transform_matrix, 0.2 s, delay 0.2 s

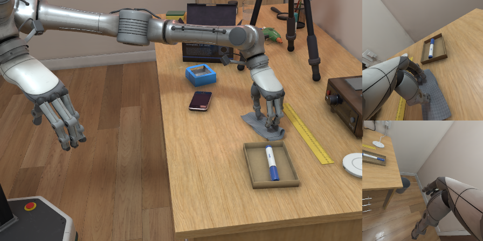R 595 53 247, 0 0 -100, 100 0 0, 104, tips 9 -10 133, 25 112 135, 7 113 135, -11 113 131. L 748 607 32, 1 -1 -100, -92 40 -1, 42, tips 14 -22 134, 25 -80 136, 7 -79 135, -11 -43 71. Camera 1196 -265 656, -56 63 -54, 77 63 -6
right matrix: -0.001 1.000 -0.002 0.595 1.000 0.001 -0.002 0.053 -0.002 -0.002 -1.000 0.247; gripper: 0.104; thumb: 0.009 -0.010 0.133; index: 0.025 0.112 0.135; middle: 0.007 0.113 0.135; ring: -0.011 0.113 0.131
left matrix: -0.396 -0.918 0.009 0.748 -0.918 0.396 -0.010 0.607 0.006 -0.012 -1.000 0.032; gripper: 0.042; thumb: 0.014 -0.022 0.134; index: 0.025 -0.080 0.136; middle: 0.007 -0.079 0.135; ring: -0.011 -0.043 0.071

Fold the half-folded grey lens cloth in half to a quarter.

right matrix: -0.001 1.000 -0.001 0.595 1.000 0.001 -0.001 0.053 -0.001 -0.001 -1.000 0.247
left matrix: -0.388 -0.921 0.025 0.748 -0.922 0.388 -0.015 0.609 0.004 -0.029 -1.000 0.018
